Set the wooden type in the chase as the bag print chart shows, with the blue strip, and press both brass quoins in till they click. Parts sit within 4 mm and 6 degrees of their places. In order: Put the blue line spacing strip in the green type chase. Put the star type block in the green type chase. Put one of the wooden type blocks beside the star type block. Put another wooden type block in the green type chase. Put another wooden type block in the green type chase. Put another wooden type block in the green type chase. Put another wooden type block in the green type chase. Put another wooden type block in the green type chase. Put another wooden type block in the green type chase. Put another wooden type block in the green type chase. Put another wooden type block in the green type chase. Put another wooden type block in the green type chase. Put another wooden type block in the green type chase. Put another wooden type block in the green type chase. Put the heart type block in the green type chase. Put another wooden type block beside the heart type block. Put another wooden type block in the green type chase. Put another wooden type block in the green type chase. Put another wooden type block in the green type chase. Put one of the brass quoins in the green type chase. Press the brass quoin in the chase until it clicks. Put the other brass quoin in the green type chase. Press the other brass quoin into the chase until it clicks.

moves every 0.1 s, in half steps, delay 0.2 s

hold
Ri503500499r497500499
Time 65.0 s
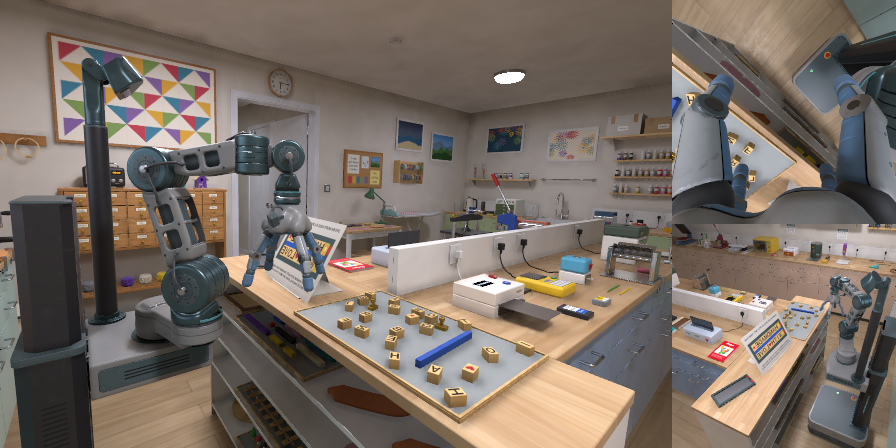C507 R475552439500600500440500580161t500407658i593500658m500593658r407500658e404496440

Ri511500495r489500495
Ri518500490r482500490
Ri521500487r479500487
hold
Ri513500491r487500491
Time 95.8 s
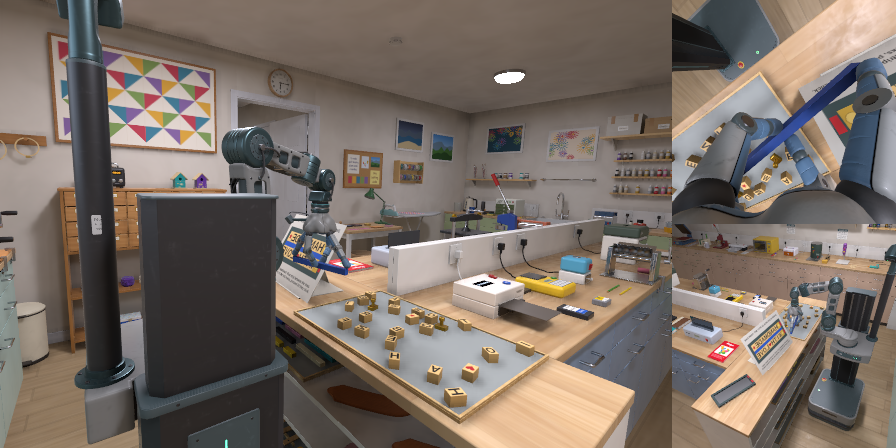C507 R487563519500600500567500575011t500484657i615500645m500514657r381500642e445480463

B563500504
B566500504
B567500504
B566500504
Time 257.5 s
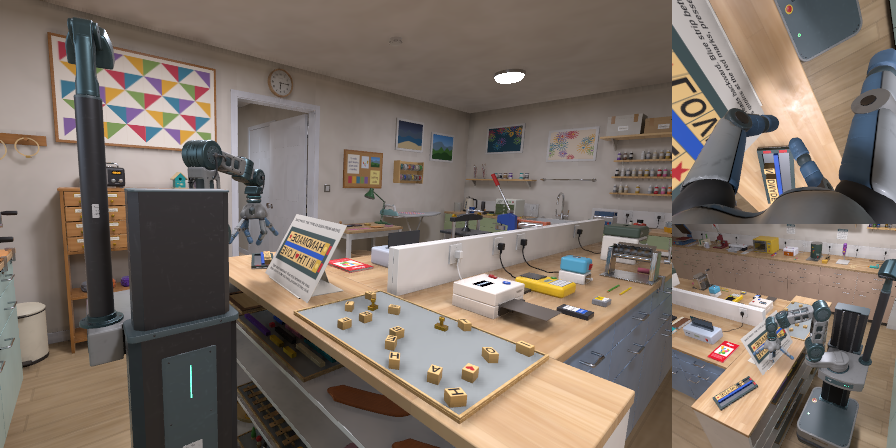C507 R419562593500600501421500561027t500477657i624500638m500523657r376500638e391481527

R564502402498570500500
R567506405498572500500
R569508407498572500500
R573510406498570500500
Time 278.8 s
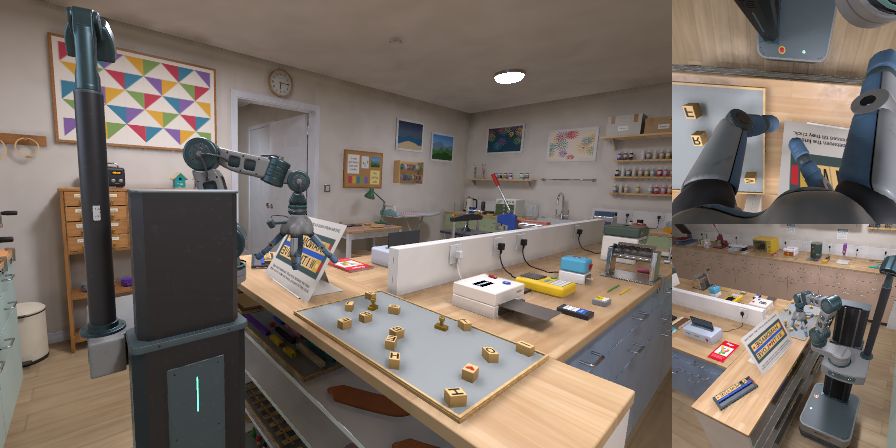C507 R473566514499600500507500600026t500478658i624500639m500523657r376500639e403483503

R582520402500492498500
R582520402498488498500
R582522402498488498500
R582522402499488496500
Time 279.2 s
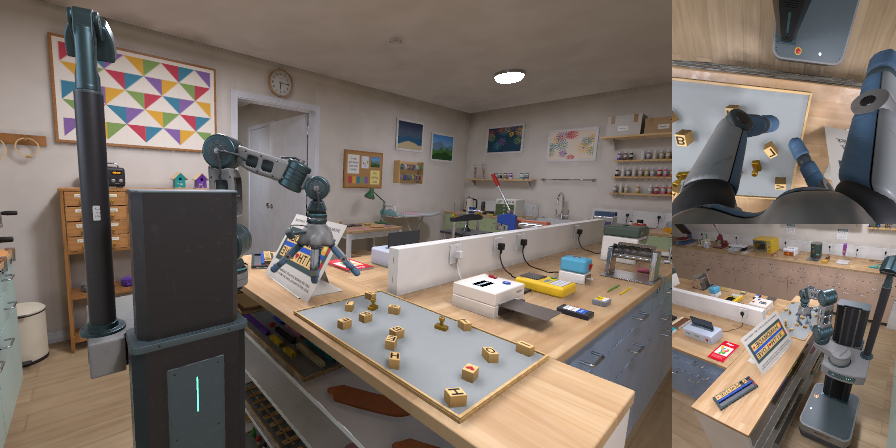C507 R490570494499600501501499600026t500478658i624500639m500523657r376500639e420481498

R581522402499486496500
R581522402500486498500
R579522407500486498500
R570518419500488498500
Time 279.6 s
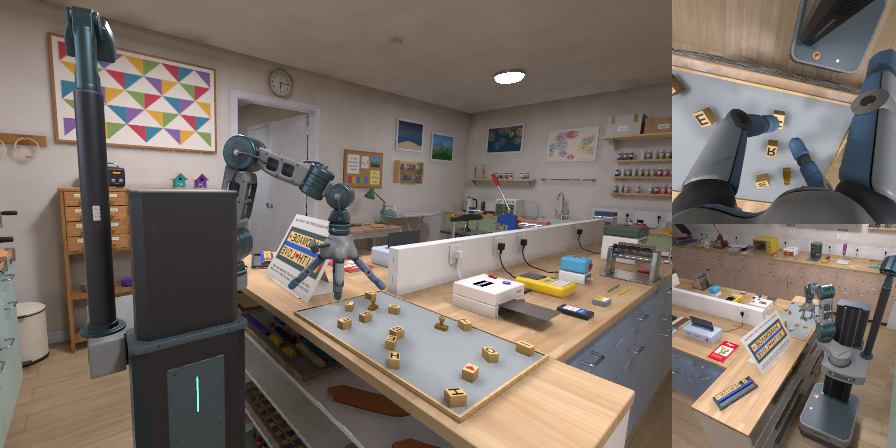C507 R506574473499600500491500600026t500478658i624500639m500523657r376500639e438482488

R556514434498490498500
R538510456498492498500
R525508473
R512504487
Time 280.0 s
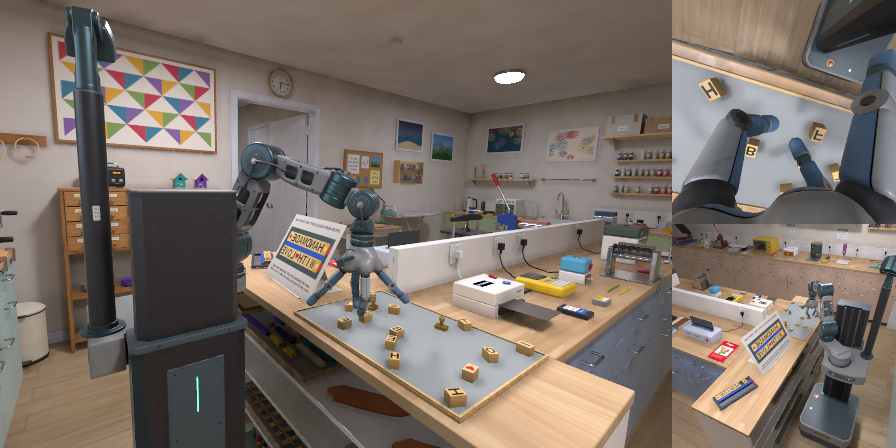C507 R519578457499600500483500599026t500478658i624500639m500523657r376500639e454488477

R504500497500500498500
hold
R500500500
hold
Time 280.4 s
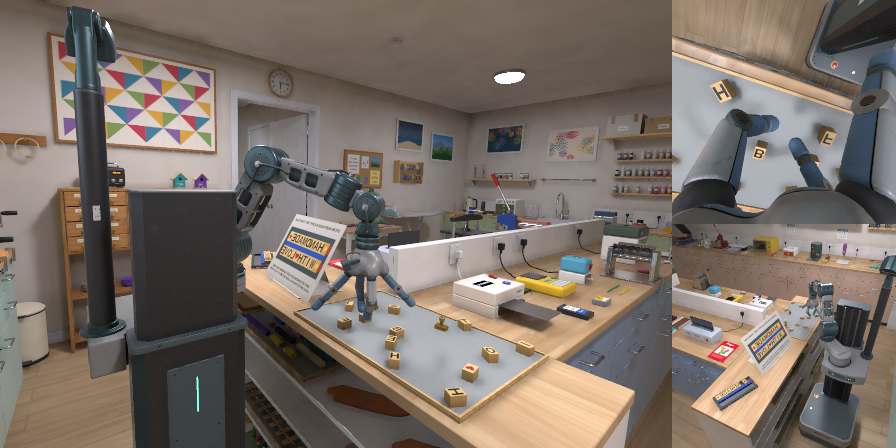C507 R521578455500600500482500598026t500478658i624500639m500523657r376500639e457490475

Re502502508
hold
Re502502512
hold
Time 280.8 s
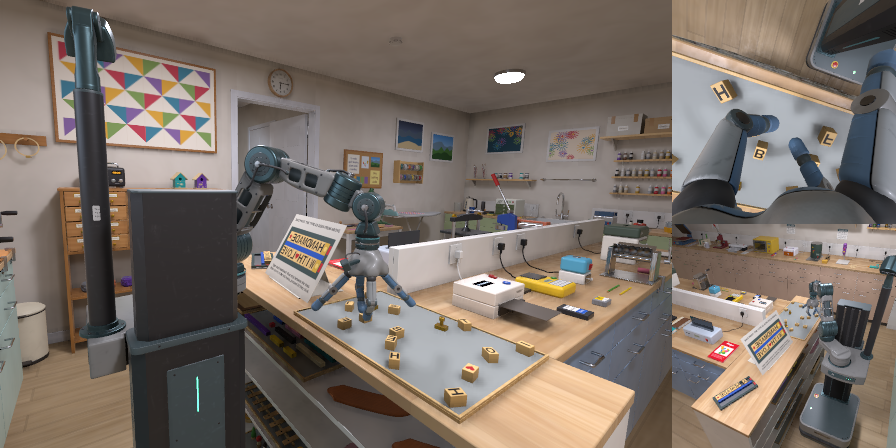C507 R521579454500600500482500598026t500478658i624500639m500523657r376500639e457490475

hold
hold
hold
B496500500
B486500500
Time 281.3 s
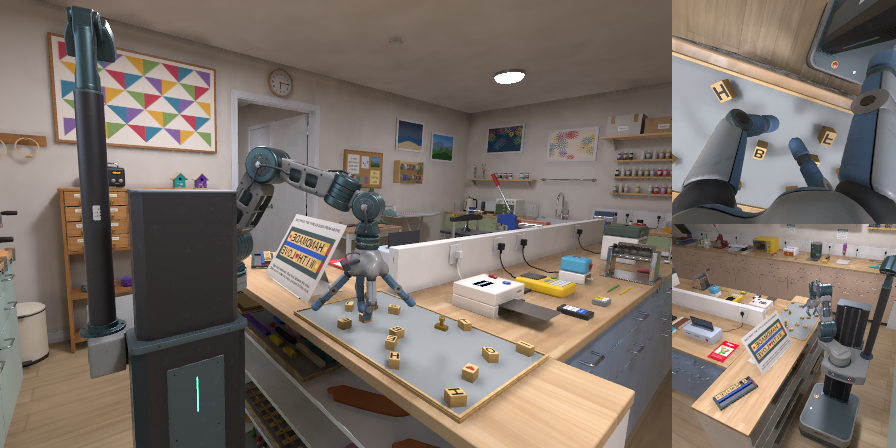C507 R521579454500600500482500598026t500478658i624500639m500523657r376500639e457490477

B473500499
B462500498
B453500498
B445500498
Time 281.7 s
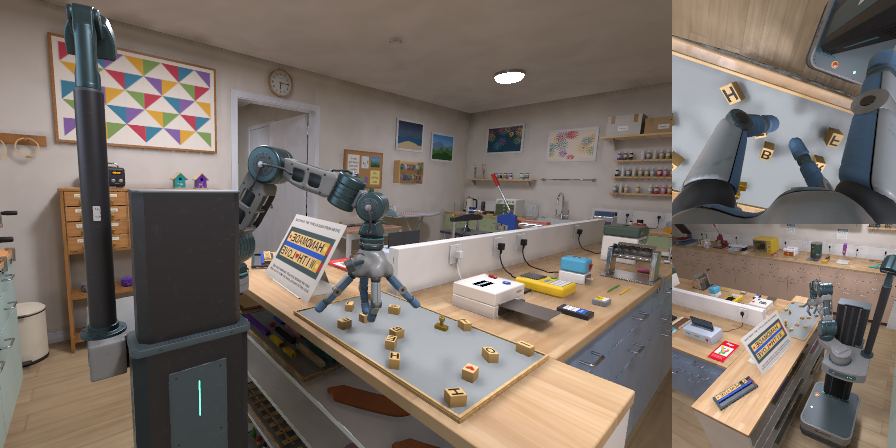C507 R525578450500600499482501598026t500478658i624500639m500523657r376500639e461490472

R502500500 B440500498
B437500498
B437500498
B440500498
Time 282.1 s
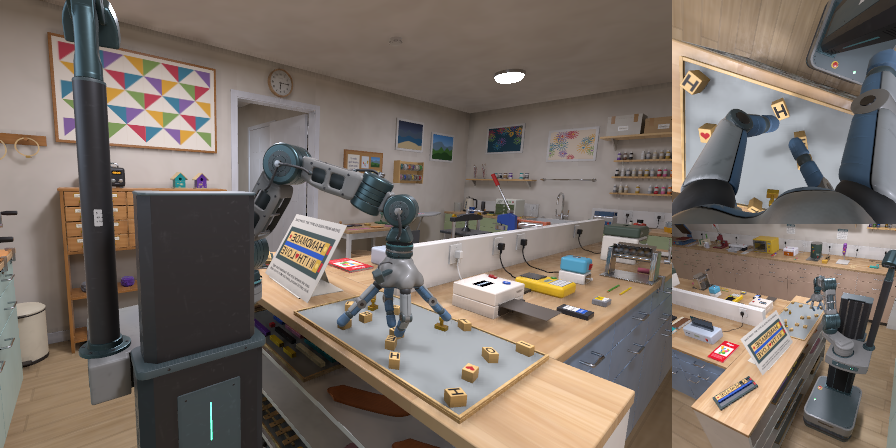C507 R539579430500600500482500598026t500478658i624500639m500523657r376500639e475490453

B445500498
B451500498
B460500498
B471500499
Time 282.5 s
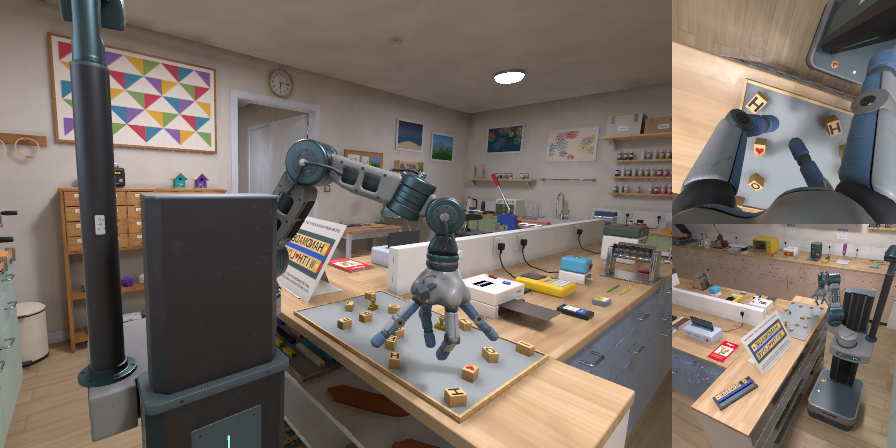C507 R555579408500600500483500598026t500478658i624500639m500523657r376500639e491490431

B482500499
hold
hold
hold
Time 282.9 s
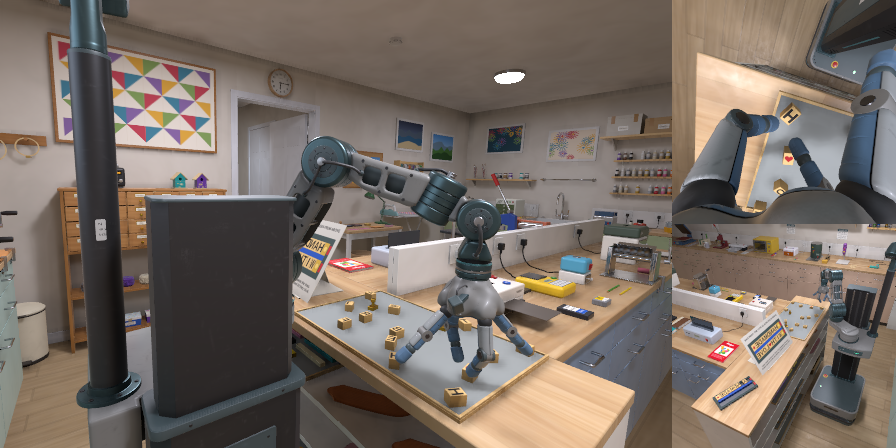C507 R563579397500600500483500599026t500478658i624500639m500523657r376500639e499490420

hold
hold
hold
hold
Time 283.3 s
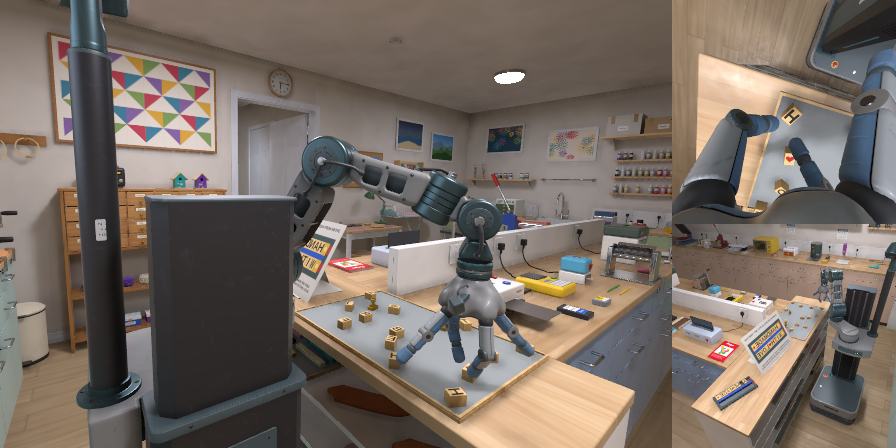C507 R563579396500600500483500599026t500478658i624500639m500523657r376500639e499490420

hold
hold
R495514503
R491528508
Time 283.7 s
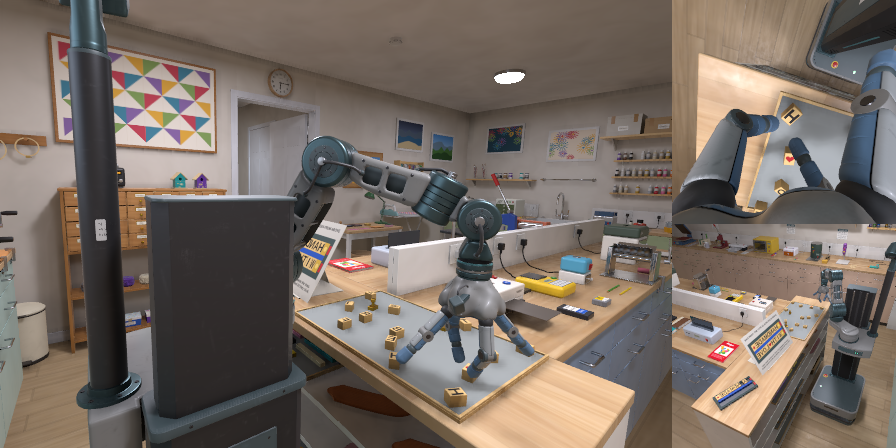C507 R563579397500600500483500599026t500478658i624500639m500523657r376500639e499490420

R488540511
R488548511
R491548506
R495542503
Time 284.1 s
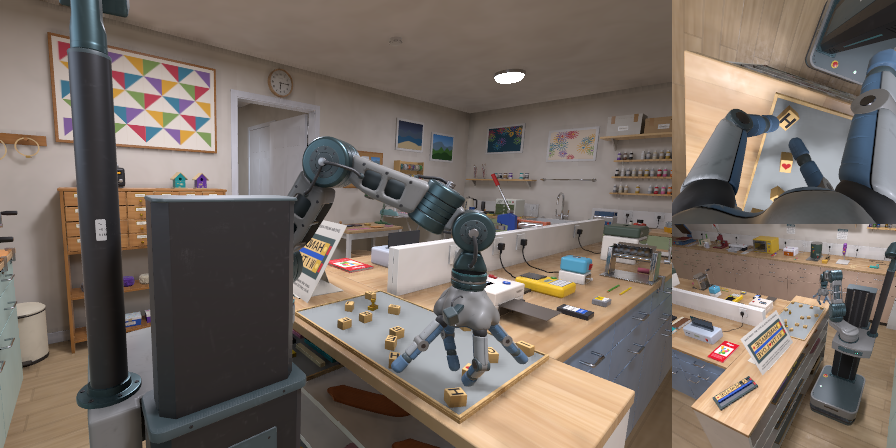C507 R561585398500600500483500599026t500478658i624500638m500523657r376500639e499490420

R498532502
R498522502
R500512500
hold
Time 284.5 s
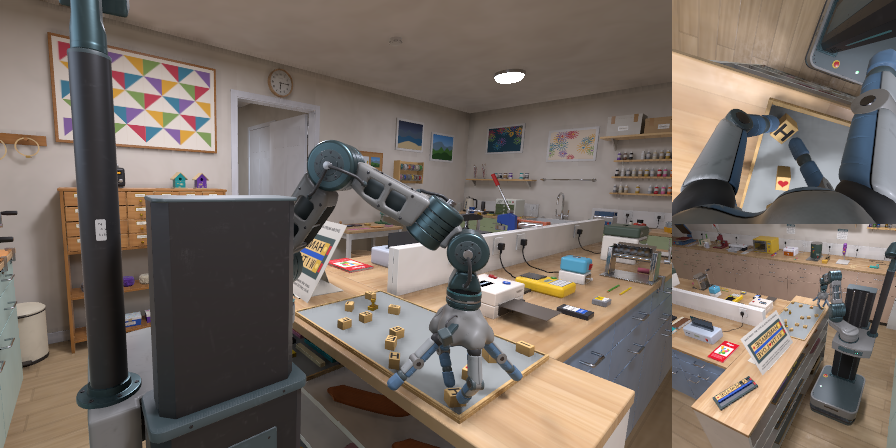C507 R561593399500600500483500599026t500478658i624500638m500523657r376500639e502492420

hold
R500500500t500506500m500496500
hold
Rm500496500
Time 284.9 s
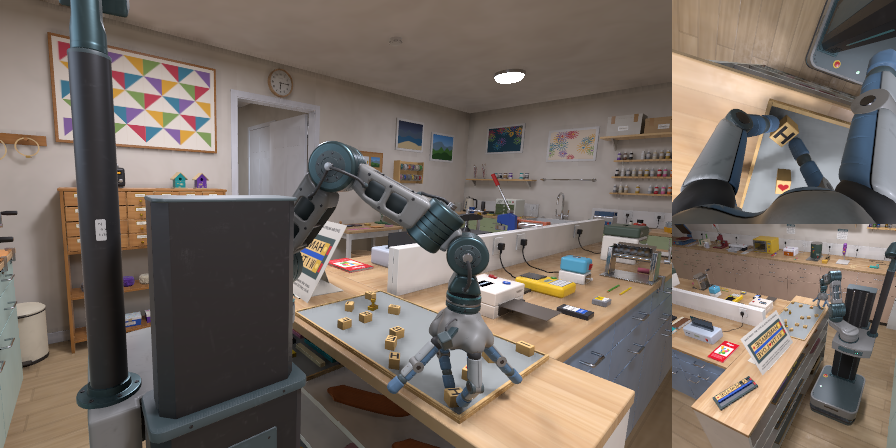C507 R561594399500600500483500599026t500478658i624500638m500523657r376500639e502492420

Rt500502499m500497499
Rt500503498i498500502m500496498r502500502
Ri497500503r503500503
Ri496500504r504500504
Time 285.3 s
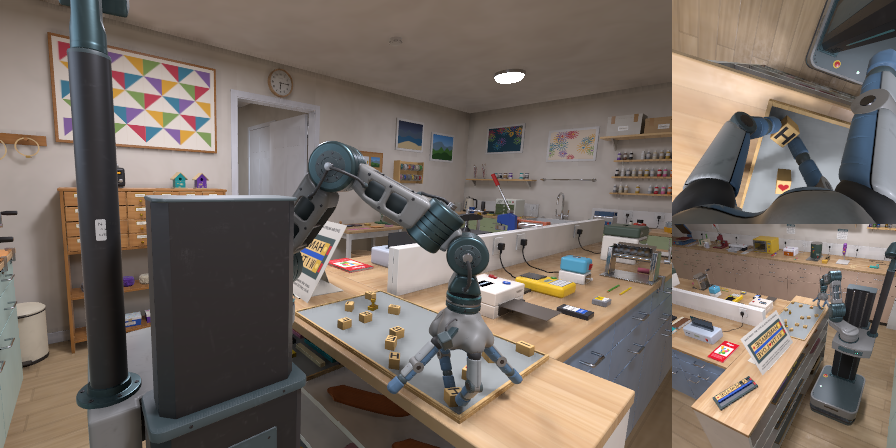C507 R561594399500600500483500599021t500481658i624500639m500521658r376500639e502492420

Rt500502499
hold
hold
R498486500
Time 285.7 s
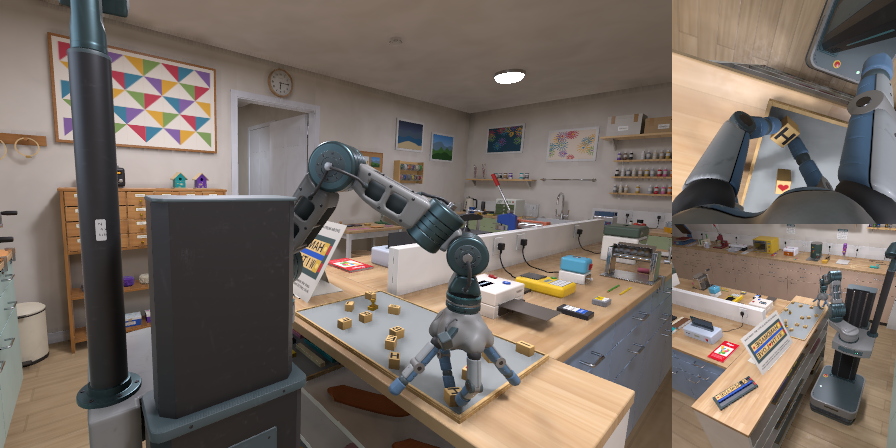C507 R561594399500600500483500599021t500482658i620500642m500521658r380500642e502492420

R498468500i499500501r501500501
R498448502
R495436507
R486442521500502500500
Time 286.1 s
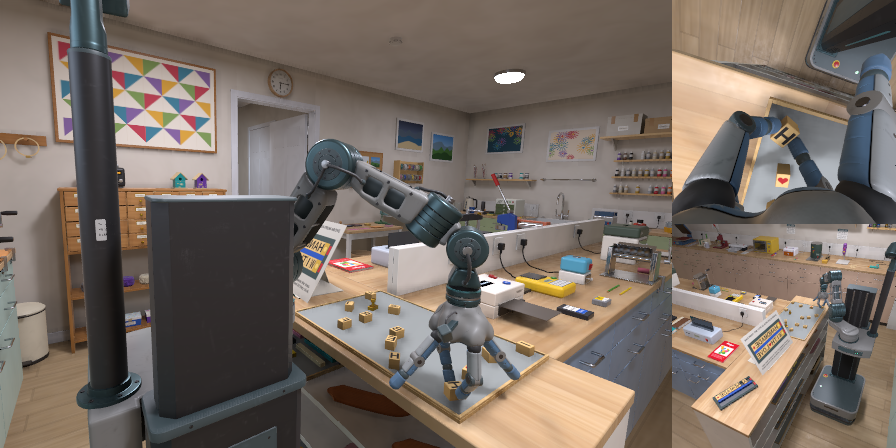C507 R560590399500600500483500599021t500481658i619500643m500521658r381500643e501491420

R471456538500504500500
R454468564500508502500
R439474583500510502500
R431476595500510500500
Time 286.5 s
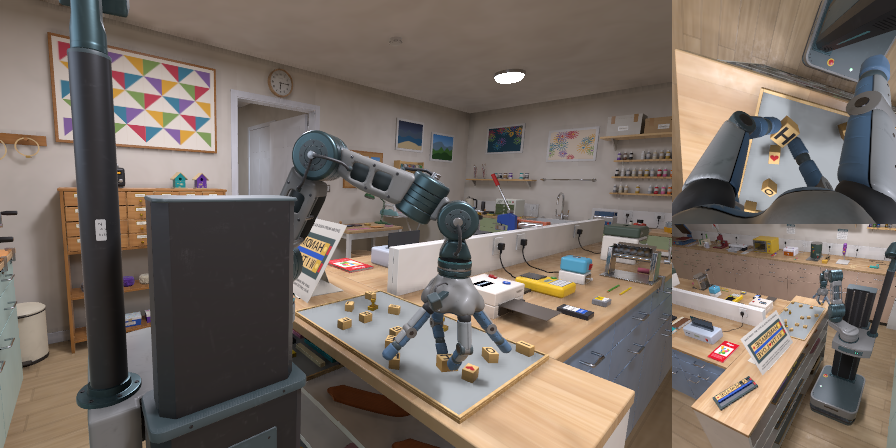C507 R556579405501600500485500599021t500481658i619500643m500521658r382500643e494487425

R428476598500510500500
R428478598500510502500
R428480598500510502500
R428482598500508502500
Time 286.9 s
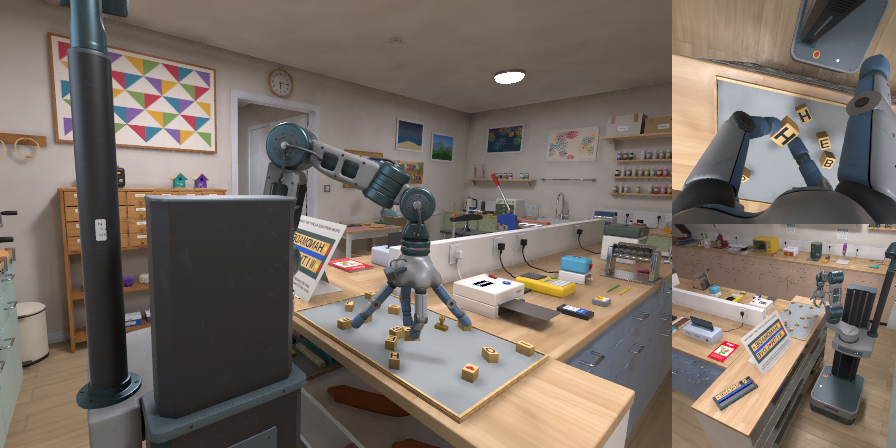C507 R542574425501600499493501600021t500481658i619500643m500521658r382500643e478482438

R426482598502508502500
R426482598502508502500
R425482596500506502500
R425482596e428508518
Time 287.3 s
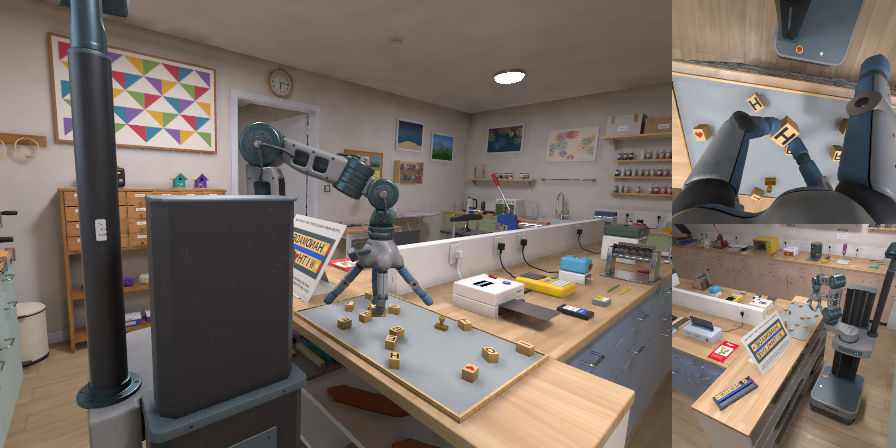C507 R527570446501600500500500600021t500481658i619500643m500521658r382500643e460480448

R425482596
R423484595
R421484595500494502500
R421484593500488502500
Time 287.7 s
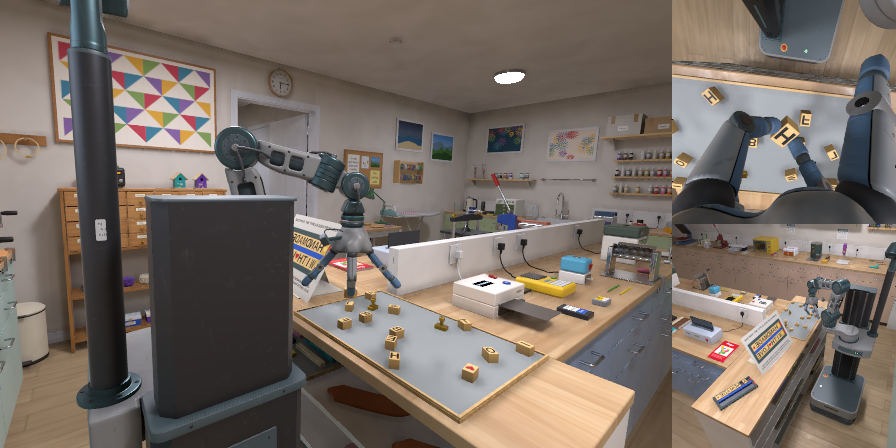C507 R511566466501600499502501600021t500481658i618500643m500521658r382500643e443482453

R423484587502484502500
R433486572502484502500
R446488558500486502500
R463492540500490502500
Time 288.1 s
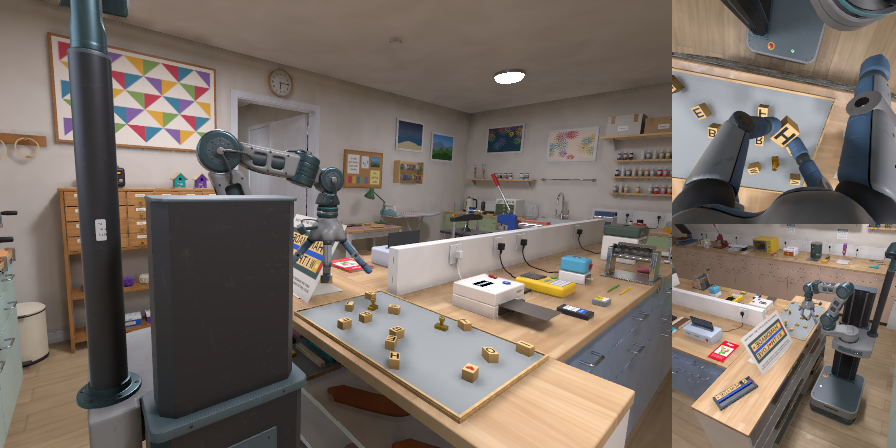C507 R495563484501600500493500600021t500481658i618500643m500521658r382500643e431484453

R478496525500492502500
R490498512
hold
hold
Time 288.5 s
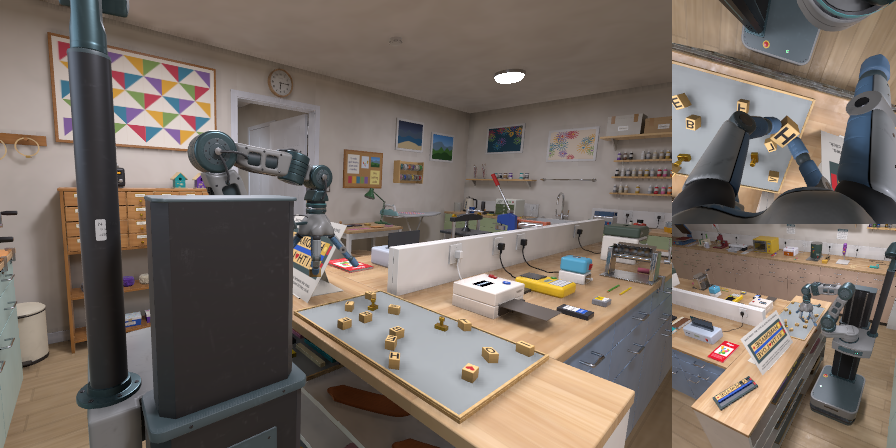C507 R487562492500600499487501599021t500481658i618500643m500521658r382500643e428484453

hold
B503500500
B511500500
B523500501
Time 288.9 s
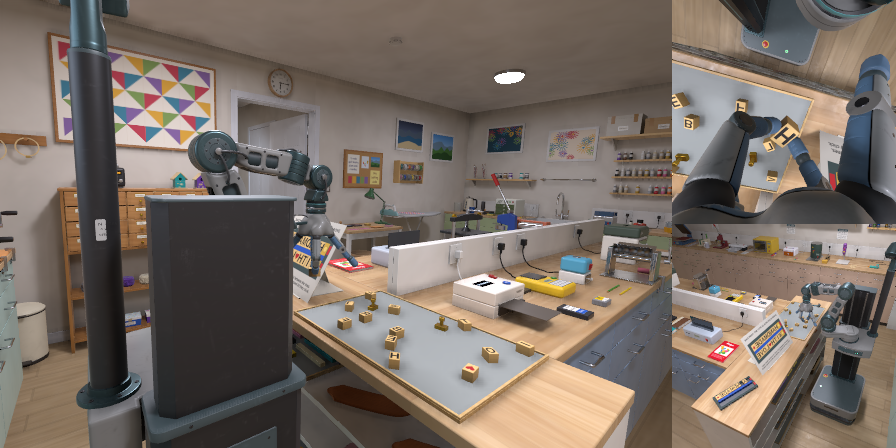C507 R487562492500600500486500599021t500481658i618500643m500521658r382500643e428484453

B535500502
B544500502
B552500502
B559500503
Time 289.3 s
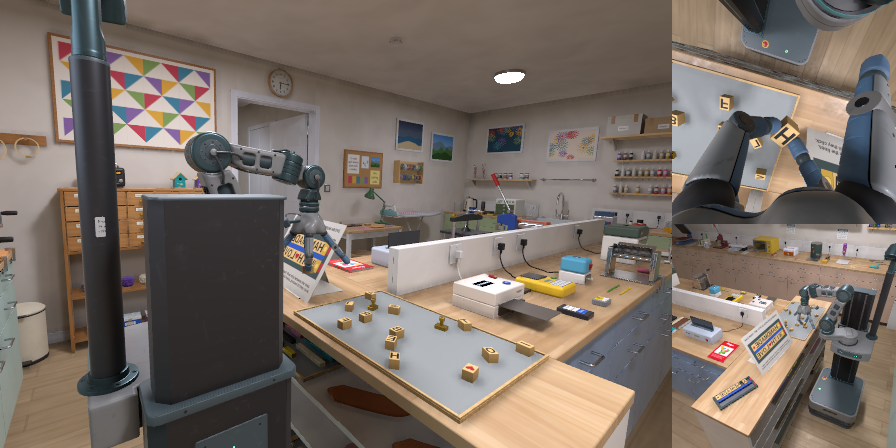C507 R480562502500600500486500599021t500481658i618500643m500521658r382500643e422484461

B562500503
B563500503
B562500503
B558500503
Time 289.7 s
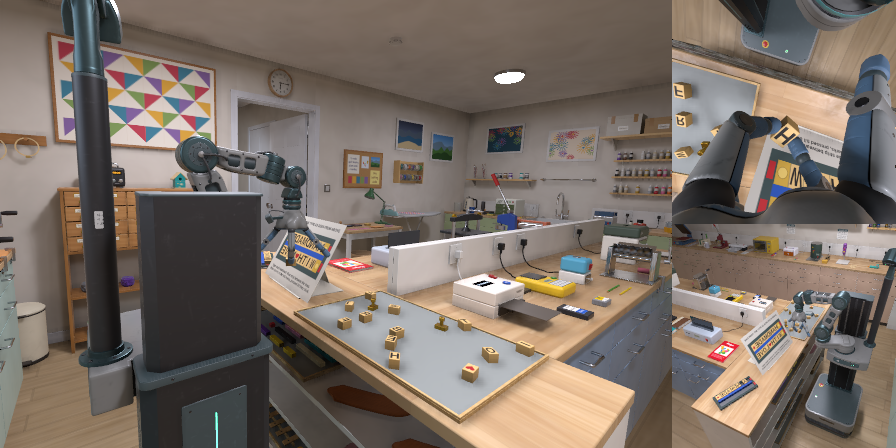C507 R464562523500600500486500599021t500481658i618500643m500521658r382500643e407484481

B551500503
Rt500502499m500495498 B542500502
B533500501
B521500501
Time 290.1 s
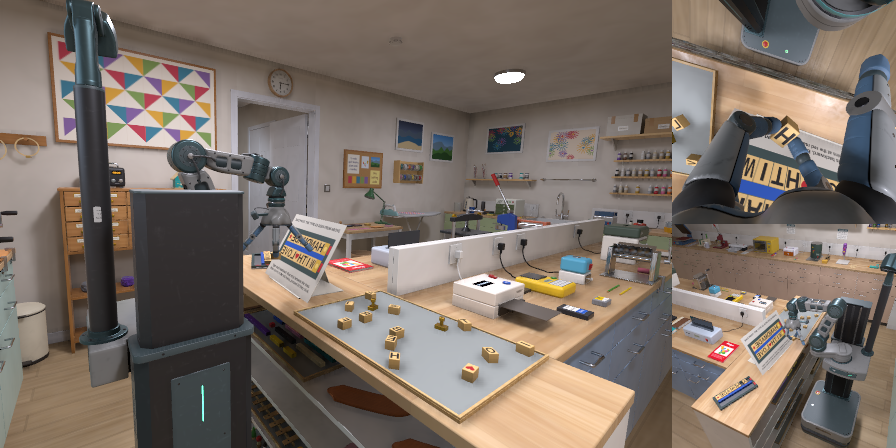C507 R449562543500600499485501599021t500481658i618500643m500521658r382500643e392484501

B509500500
hold
hold
hold
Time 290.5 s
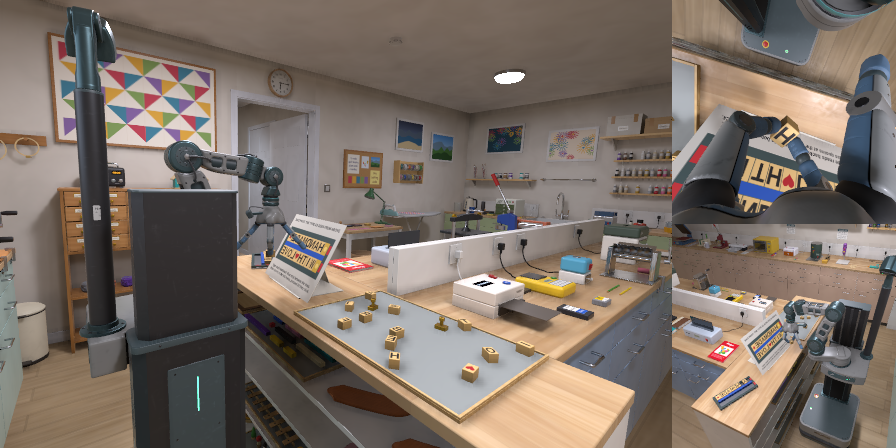C507 R444562549500600499484501599021t500481658i618500643m500521657r382500643e385484509

R494500509500492500500 B500500500
R486500521500482500500
R472502542500468500500
R459504559500454500500
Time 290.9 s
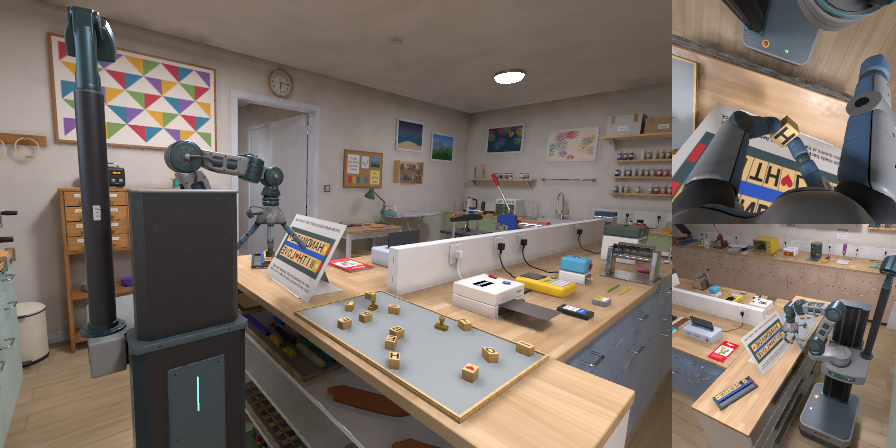C507 R443562550500600500481500598021t500481658i618500643m500521657r382500643e385484509

R450504575500442500500
R446506586500436500500
R443508595500432502500
R444510599502432502500
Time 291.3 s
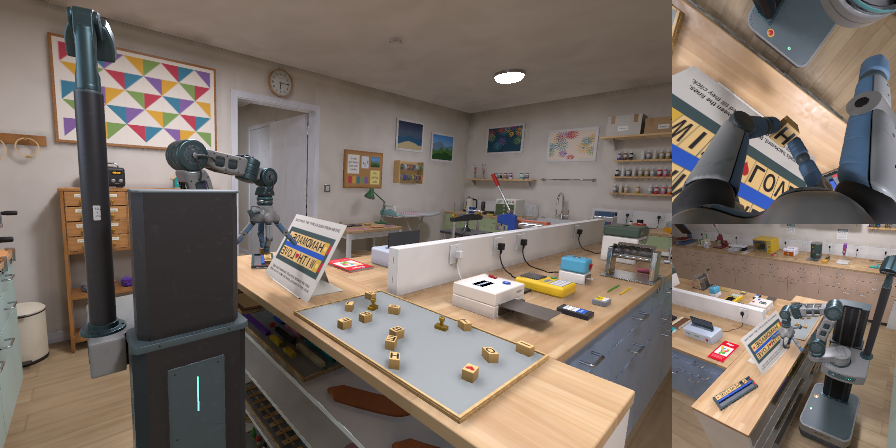C507 R434562564500600499447501585021t500481658i618500643m500521657r382500643e388483510

R447514604502438502500
R450518610502448500500
R459522612502470500500
R471526610502494500500
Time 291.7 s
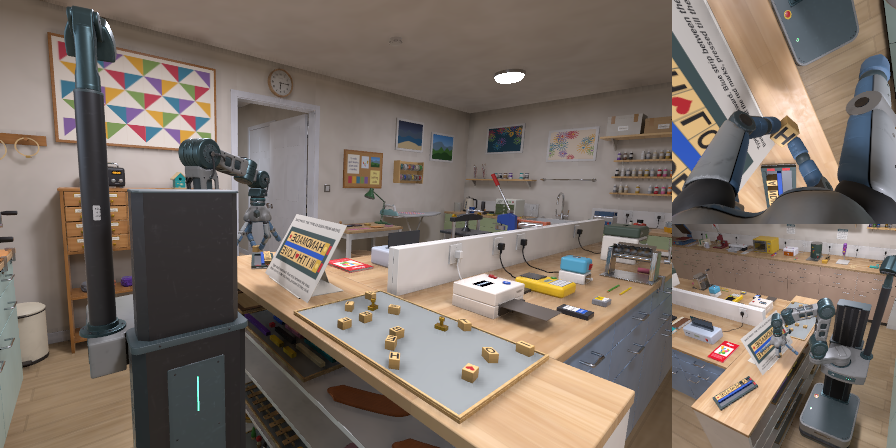C507 R423565585500600499415501552021t500481658i618500643m500521657r382500643e393481520

R485532609502526502500
R496538611502550500500
R505542605504564499500
R509540596504568499500
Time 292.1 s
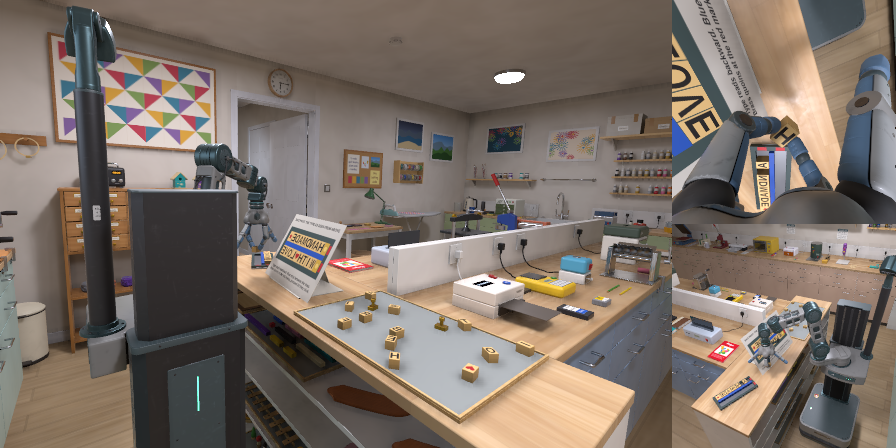C507 R417571608500600498416501555021t500481658i618500643m500521657r382500643e397482541

R518540588504568499500
R521540586502566500500
R523538573502556500500
R524532558502542500500
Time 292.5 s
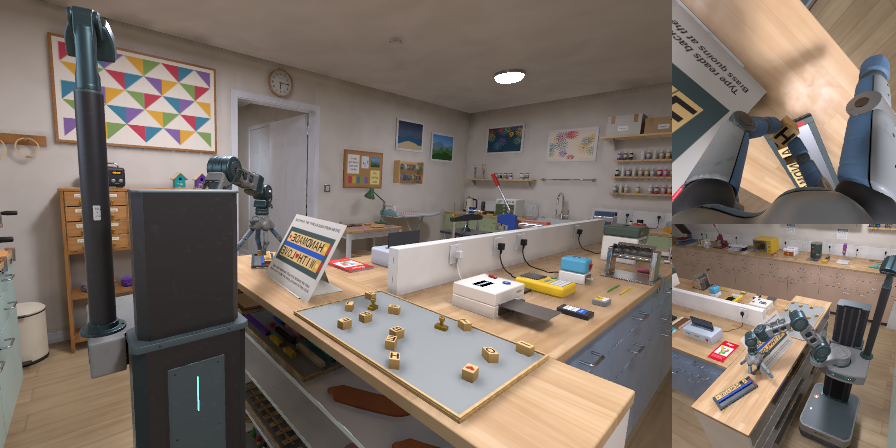C507 R419579629500600499450501587021t500481658i618500643m500521657r382500643e399491561

R520522539504528499500
R517514523504516499500
R510506510502508500500
hold
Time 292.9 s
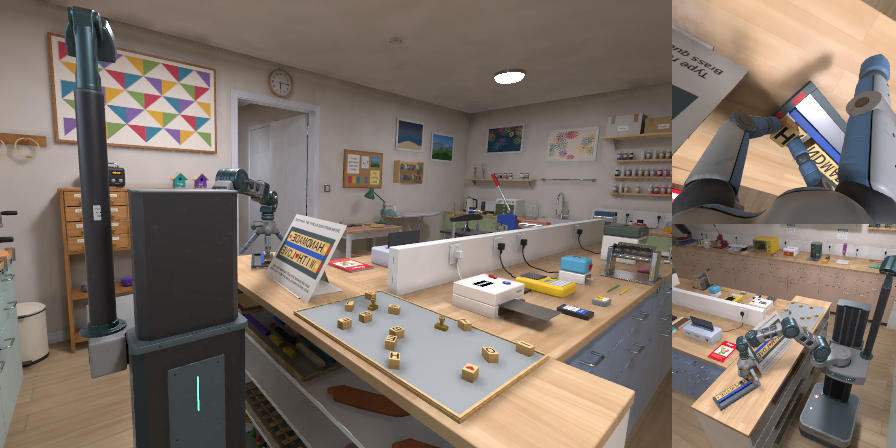C507 R423586640500600499475501597021t500481658i618500643m500521657r382500643e402501573

hold
hold
hold
hold
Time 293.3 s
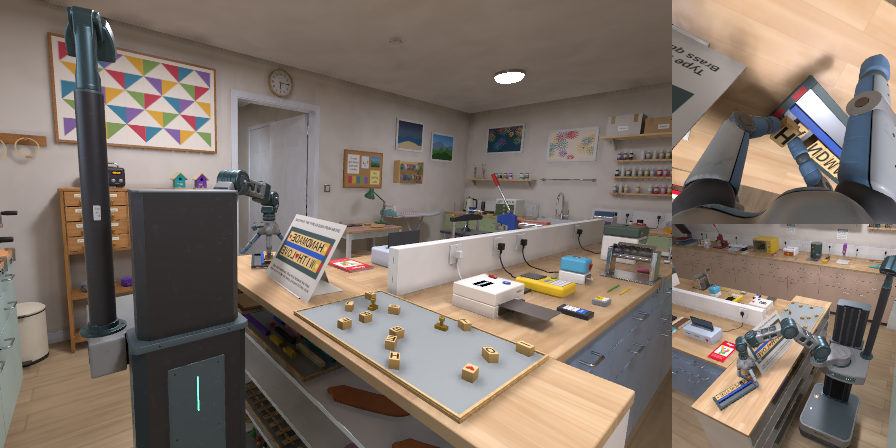C507 R424586640500600499477500597021t500481658i618500643m500521657r382500643e403503574

hold
R500508502
R500518502
R500522502
R498518500
R495512505
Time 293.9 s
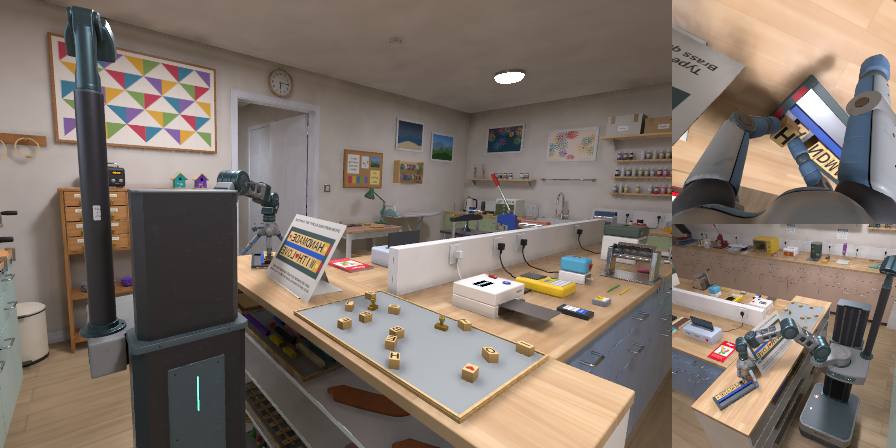C507 R424588641500600499477500597021t500481658i618500643m500521657r382500643e403503575

R494506509
R493502516
R492500520
R494500520
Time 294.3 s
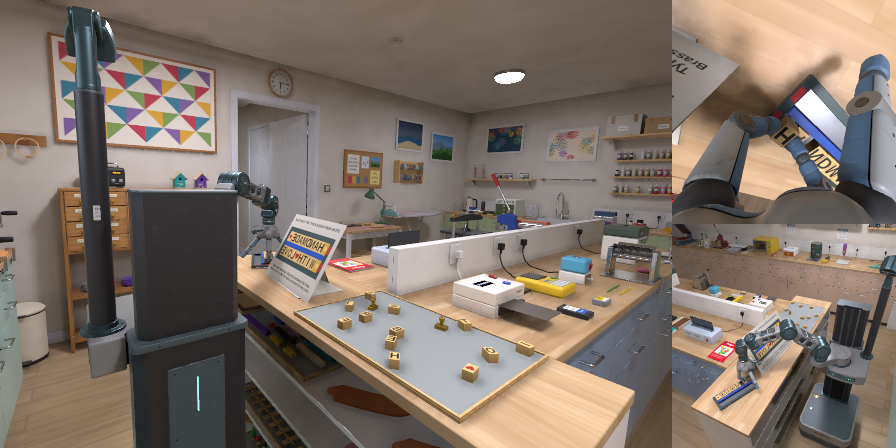C507 R423591642500600499477500597021t500481658i618500643m500521657r382500643e403505576

R495500515
R498500511
R499498506502502500500
R501498496
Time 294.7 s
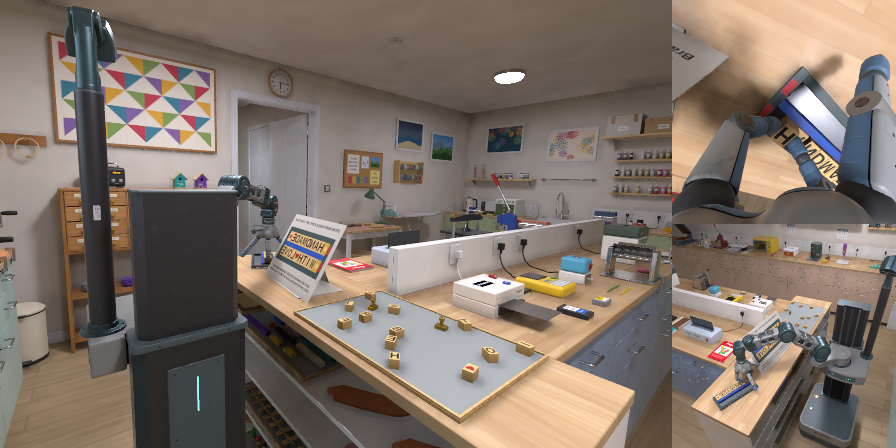C507 R422591646500600499477501597021t500481658i618500643m500521657r382500643e403508579

R503500485
R504500479
R504500477
R503500483
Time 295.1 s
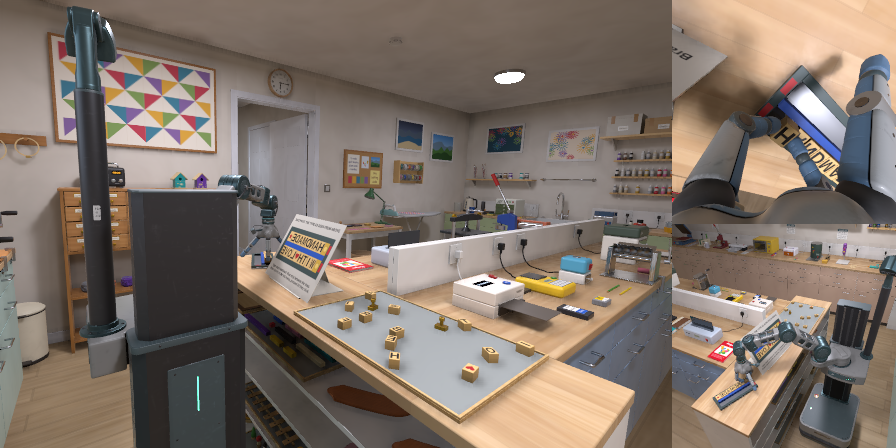C507 R422591645500600500478500598021t500481658i618500643m500521657r382500643e403507578

R502502491
R502506498
R500510500498500500500
R502512500
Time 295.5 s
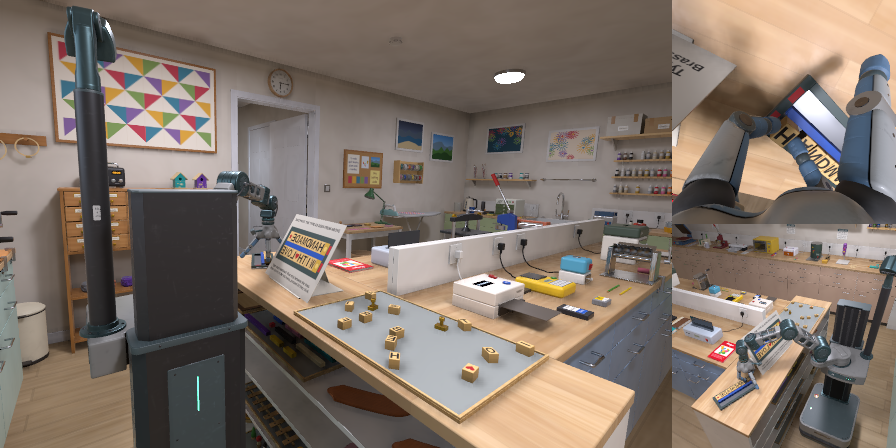C507 R422591642500600500478500598021t500481658i618500643m500521657r382500643e403504575

R502512500
R502510500
R500506498
hold
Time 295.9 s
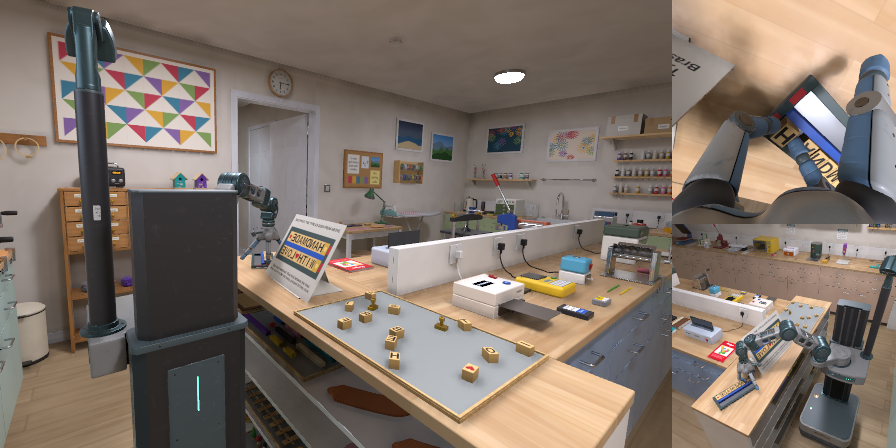C507 R423593642500600500478500597021t500481658i618500643m500521657r382500643e403505576

R500500500
hold
hold
hold
Rt500501500m500498499
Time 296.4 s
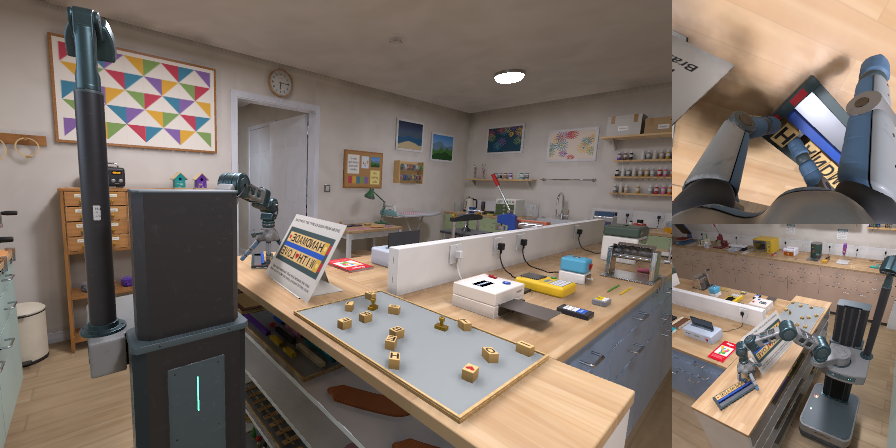C507 R423594642500600500478500597021t500481658i618500643m500521657r382500643e403505576

Rt500501500m500501500
Rt500498500m500502500
Rt500496500m500504500
hold
Rt500497500
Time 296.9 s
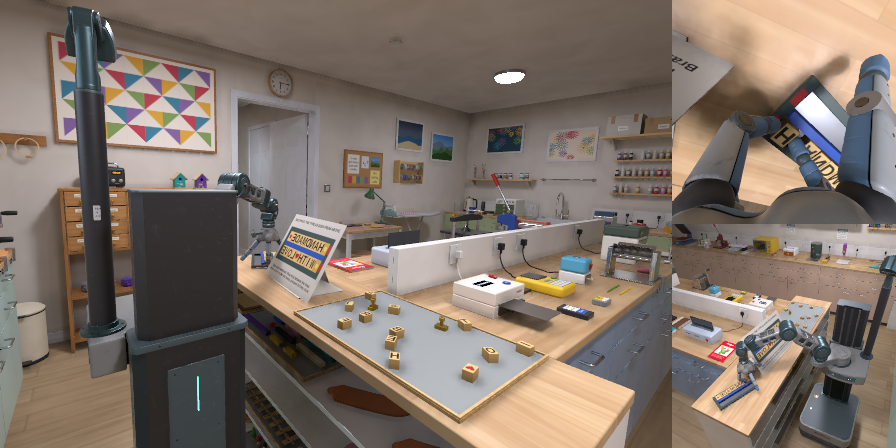C507 R423594642500600500478500598023t500480658i618500643m500522658r382500643e403505576

hold
hold
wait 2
R500486500m500501500
R500470498
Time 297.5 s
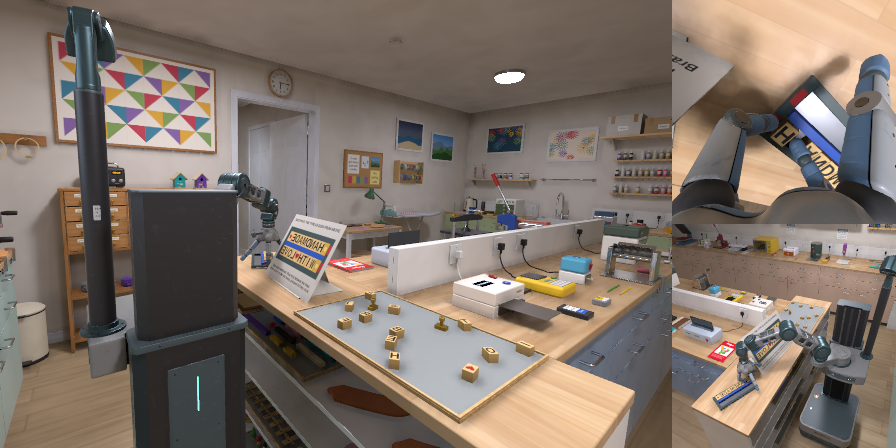C507 R423594641500600500478500598029t500476658i618500643m500524657r382500643e403505576

R499448496502498500500t500499500i502500498m500499500r498500498
R498436492502492500500t500502499i506500495m500499500r494500495
R497444476500480500500t500504498i504500497m500496498r496500497
R494458458498466500500t500501500i504500496m500499500r496500496
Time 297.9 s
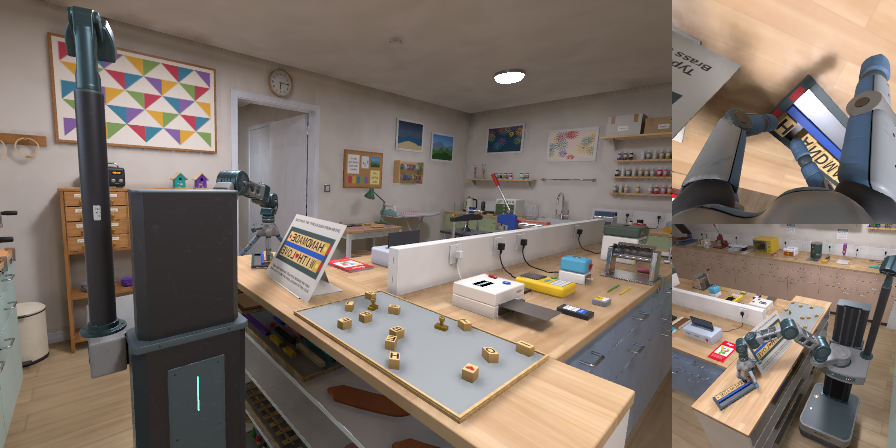C507 R423586641500600501477500597030t500476658i619500643m500525657r381500643e403503575

R492464438498450500500t500502499i500500499m500497499r499500499
R491464422500438500500i498500501r502500501
R491464412500434500500t500499501i501500499m500500501r499500499
R490462406498432500500t500498501
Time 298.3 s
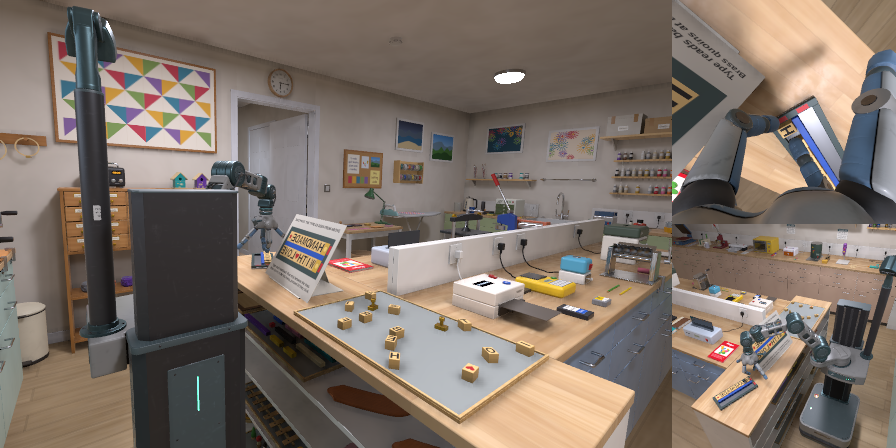C507 R421577631500600500450500586025t500479657i623500639m500522657r377500639e401495566

R492460398498434498500
R499460390498442498500
R508462386498460500500
R516468387496482501500
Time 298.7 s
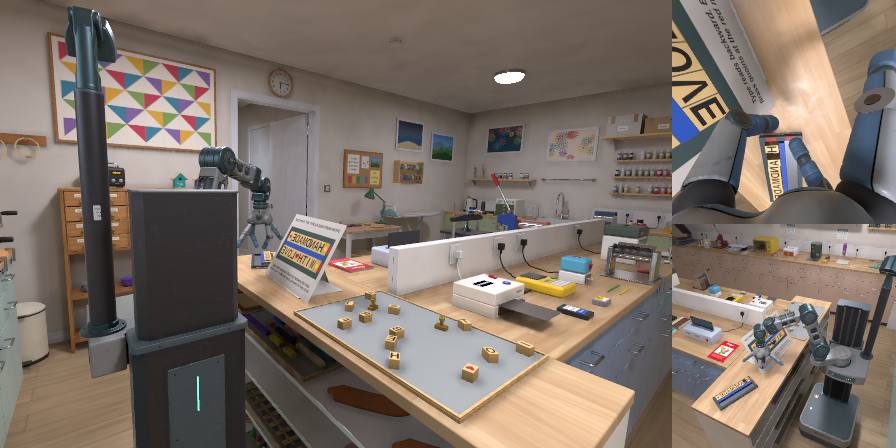C507 R420569611501600501415500553027t500477658i624500638m500523658r376500638e398484547

R526474387496508501500
R537478387496532501500
R548484391498550500500
R553488396498562500500
